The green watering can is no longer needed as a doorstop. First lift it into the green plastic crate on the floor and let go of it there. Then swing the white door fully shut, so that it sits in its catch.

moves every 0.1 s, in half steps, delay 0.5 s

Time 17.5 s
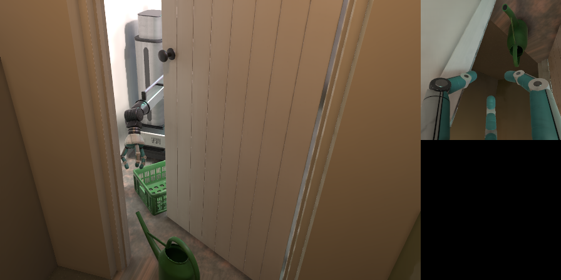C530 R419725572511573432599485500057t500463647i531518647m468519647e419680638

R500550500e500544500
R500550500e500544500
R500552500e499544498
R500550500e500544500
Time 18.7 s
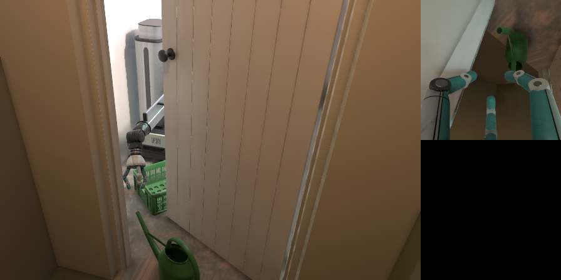C530 R419755572511573432599485500057t500463647i531518647m468519647e419710638

R500552500e499544498
R499548498e500544500
R500542500e499544504
R500534500e500540506
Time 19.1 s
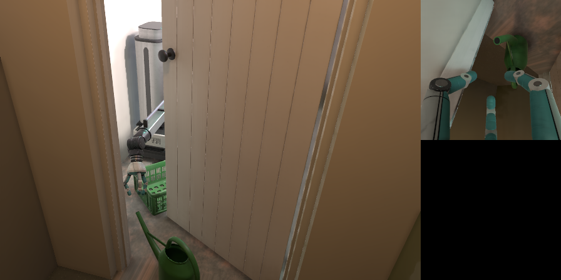C530 R419765572511573432599485500057t500463647i531518647m468519647e419720638

R500524500e499526503
R500514500e500514500
hold
hold
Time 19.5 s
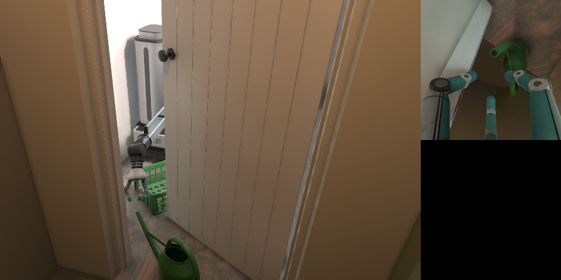C530 R419774572511573432599485500057t500463647i531518647m468519647e419730638

hold
hold
R500504500503500501500
R500508500505500503500
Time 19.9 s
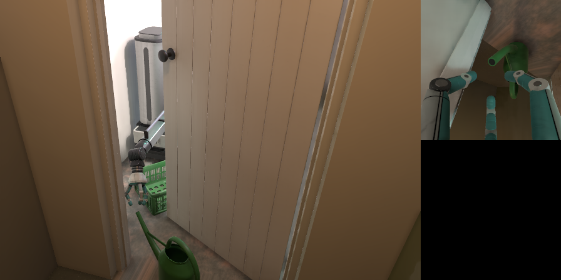C530 R419780572511571431599485500057t500463647i531518647m468519647e419736639

R500514500509502503500
R500522500514502506500
R499528496521504508500
R498532494525504507500
R499532492527502504500
